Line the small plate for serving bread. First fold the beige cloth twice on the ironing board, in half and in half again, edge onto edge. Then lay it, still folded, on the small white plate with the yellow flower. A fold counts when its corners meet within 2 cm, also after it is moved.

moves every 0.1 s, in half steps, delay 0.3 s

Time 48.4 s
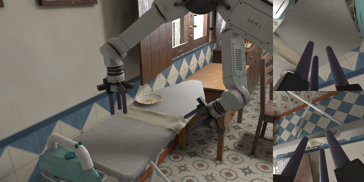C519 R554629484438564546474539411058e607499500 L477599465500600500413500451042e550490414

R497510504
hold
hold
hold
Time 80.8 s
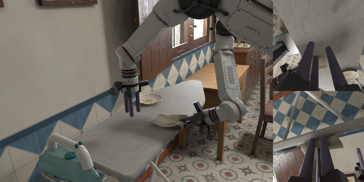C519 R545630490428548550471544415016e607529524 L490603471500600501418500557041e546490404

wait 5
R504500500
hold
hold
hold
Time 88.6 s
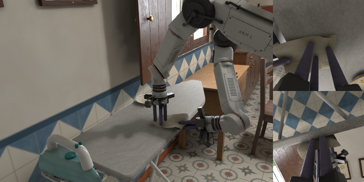C519 R543630487421530554463548420014e604541520 L522630497500600501413500550040e554499431

R498496505500500500494
R500496504500500500500 L502498499
L502494499
R499498503 L502480499
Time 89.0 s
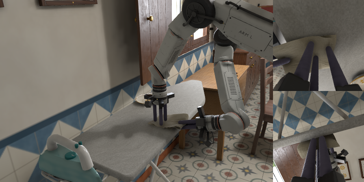C519 R543629487421531554464547420011e604540520 L522630497500600501413500550040e554499431

L503464501
L495450496
L485440488
L467442479
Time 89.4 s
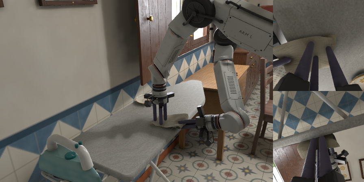C519 R543629487422531553464547420011e604539520 L522628497500600500413500550040e554498430

L451448469
L441456458
L441462454500502500500
L441466450498506501500
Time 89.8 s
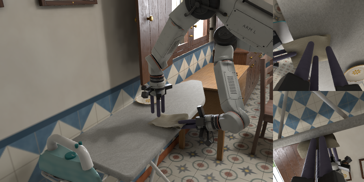C519 R543629487422531553464547420011e604539520 L518616495500600501414499550040e555492425

L441470447498508501500
L446474447500506500500
L449480449500506500500
L459486456
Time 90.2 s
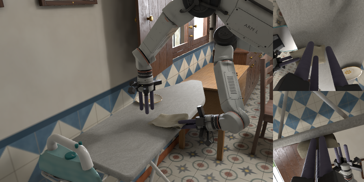C519 R543629487422531554464547420011e604539520 L504608485500600500415500552040e550491415

L468492464498504501500
L482494478
hold
hold
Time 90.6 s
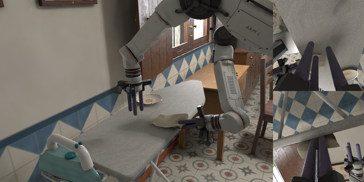C519 R543629487422531554464548420011e604539520 L493604474500600501417500556040e547491406

hold
hold
R497484504499500498500
R496470506497500495500
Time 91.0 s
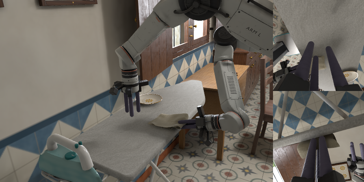C519 R543629487422531554464548420011e604539520 L490603471500600500418500557040e546491404

R496458506494500492500
R495448507493498490500
R490436512492498488500e531436538
R483428515490496485500e541434544
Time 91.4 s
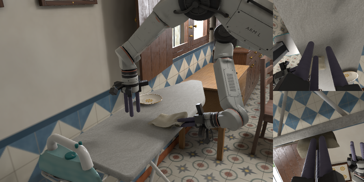C519 R542626488422533553465548419011e605535521 L490604471500600500418500557040e546491404

R476424523490496485500e549432547
R470422529490494485500e554438549
R463426537490494485500e557448550
R459430543490494485500e555460546
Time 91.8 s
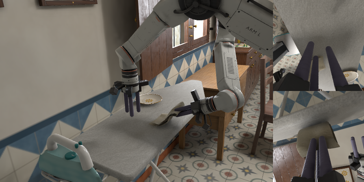C519 R539613490425544550471545416011e611521529 L490603471500600500418500557040e546491404

R458436550492492488500
R458440558494492492500
R459448564495492491500
R459454568495492491500e539502536
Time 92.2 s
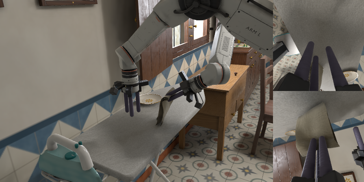C519 R530597498429556543479542412011e623509539 L490603471500600500418500557040e546491404

R460462575496492493500
R459474577497490495500
R458478580499490498500
R457482583500492500500e514526522 L502498499
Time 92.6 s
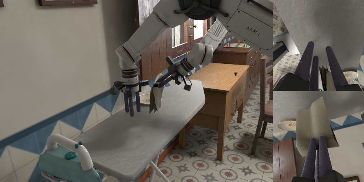C519 R520585512431562536488539409011e633505546 L490603471500600500418500557040e546491404

R459484582501492502500e508530521
R459486582501492502500e504528516
R459490582500492500500e497528511
R459494582500492500500
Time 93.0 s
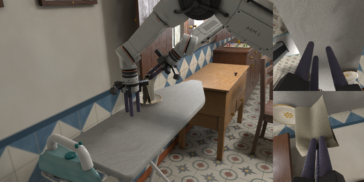C519 R510581529430565531495538408011e638508552 L490603471500600500418500557040e546491404

R457500583501494502500
R458504580501494502500
R462508571e476544497
R468510561501496502500
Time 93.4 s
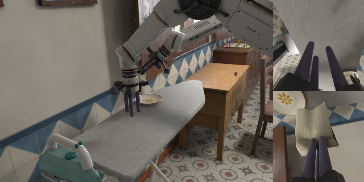C519 R500579548429565526500538408011e639513555 L490603471500600500418500557040e546491404

R474512549
R480508540500498500500
R485506528500498500500
R491504518
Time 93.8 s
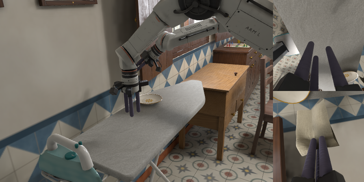C519 R491581565427565524503538408011e635521554 L490604471500600500418500557040e546491404

R497502508
hold
hold
hold
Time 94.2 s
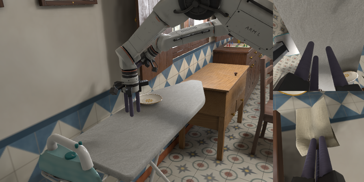C519 R487583572427564523505538408011e631525553 L490603471500600500418500557040e546491404

hold
hold
hold
R504496495
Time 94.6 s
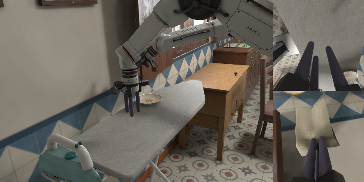C519 R487583572427564523504538408011e631525553 L490603471500600500418500557040e546491404

hold
hold
hold
hold
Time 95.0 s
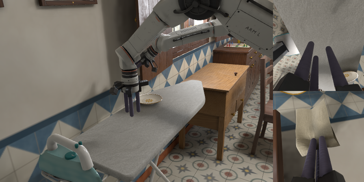C519 R487583572427564523504538408011e631525553 L490603471500600500418500557040e546491404

hold
hold
hold
hold
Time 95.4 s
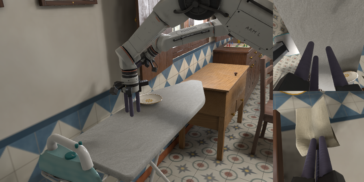C519 R487583572427564523504538408011e631525553 L490603471500600500418500557040e546491404

hold
hold
R508508503
R515522503
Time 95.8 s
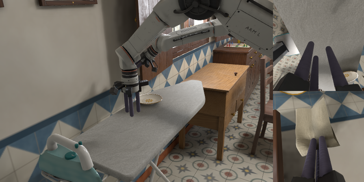C519 R487583572427564523504538408011e631525553 L490603471500600500418500557040e546491404

R521532502e507520510
R527536500e511520512
R535538498e517516516
R542540490
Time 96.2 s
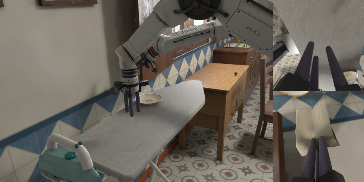C519 R488586572427564523504538408011e632526554 L490603471500600500418500557040e546491404

R548540484
R554538482
R554536482
R554536482501498497500e528516519
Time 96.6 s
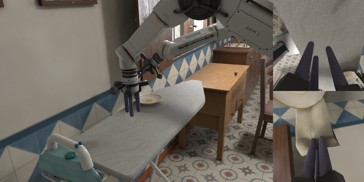C519 R495595572427564523504538408011e637527558 L490603471500600500418500557040e546491404

R555536481500498496500e531522520
R555536481498500496500e531516518
R554538482
R550538483
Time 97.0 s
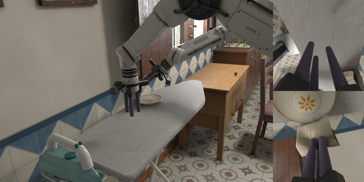C519 R506603568427564523505539408011e645529563 L490603471500600500418500557040e546491404

R545538486
R537534488
R530528489
R525524492
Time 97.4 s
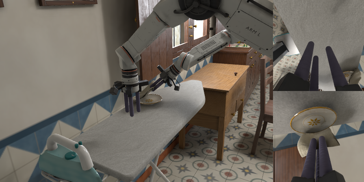C519 R517612565428565522505538408011e653532567 L490603471500600500418500557040e546491404

R519516493
R513510495
R507506496
R503500496
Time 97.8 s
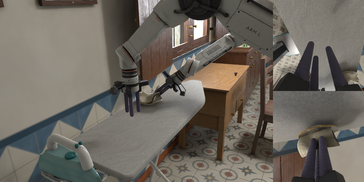C519 R524619563428566522506538408011e658536569 L490603471500600500418500557040e546491404

hold
hold
hold
hold
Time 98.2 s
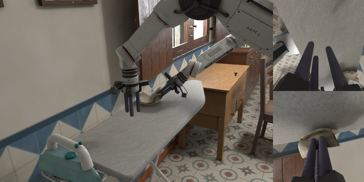C519 R526621562428566522505538407011e659538570 L490603471500600500418500557040e546491404

R502504499
R502508499500500500511
hold
R501496497500500500516
R505494497
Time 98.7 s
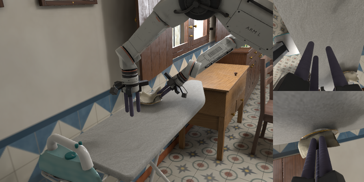C519 R526621562428566522506538407011e659538570 L490603471500600500418500557040e546491404

R509496495
R517498494
R527498491500500500504
R537500490
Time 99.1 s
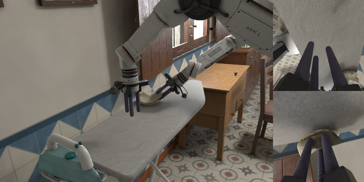C519 R526621562428566522506537407030e659538570 L490603471500600500418500557040e546491404

R542500485500500500503
R544494484
R544482484499500498508
R548468484498500492500
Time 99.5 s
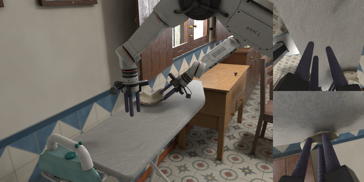C519 R532622560428566522506537407037e663538571 L490603471500600500418500557040e546491404

R552458483496500484507e528458502
R547446483494500479500e519448497
R540442486493500477505
R530440489493500477500
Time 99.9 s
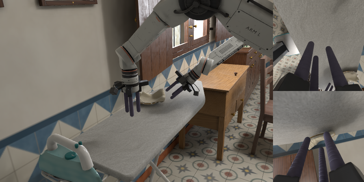C519 R542617557431569522507536407050e671535573 L490603471500600500418500557040e546491404

R522444491494500479500
R514452493496500484500
R508464494496500488500
R504478495
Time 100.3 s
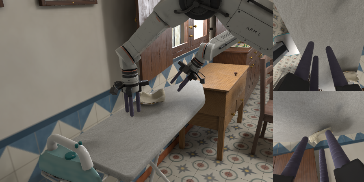C519 R550605554442580518512530405057e676523572 L490603471500600500418500557040e546491404

R502490499499500498503
R502498499
hold
hold
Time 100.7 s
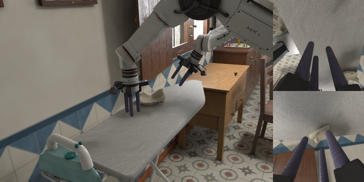C519 R552598554448584516514527405057e676517570 L490603471500600500418500557040e546491404

hold
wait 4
R500498500
hold
R501498497
